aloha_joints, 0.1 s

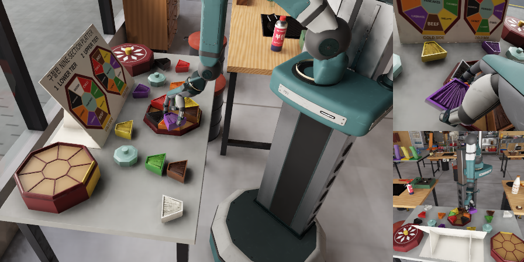R joints 57 47 133 -33 42, 320 -344 88, 37 16 -91, 0 -99 -17, 38, tips 15 10 125, 15 81 126, 7 44 64. Torso joints 737. Base. Camera 851 331 793, -52 -54 -67, -74 67 3
[1.002, 0.814, 2.319, -0.580, 0.724, 0.39, 0.015, 0.010, 0.125, 0.015, 0.081, 0.126, 0.007, 0.044, 0.064, 0.737, 0.000, 0.000, 0.000]

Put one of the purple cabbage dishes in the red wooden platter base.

[1.111, 0.798, 2.345, -0.556, 0.634, 0.24, 0.015, 0.016, 0.124, 0.016, 0.075, 0.125, 0.007, 0.044, 0.064, 0.737, 0.000, 0.000, 0.000]
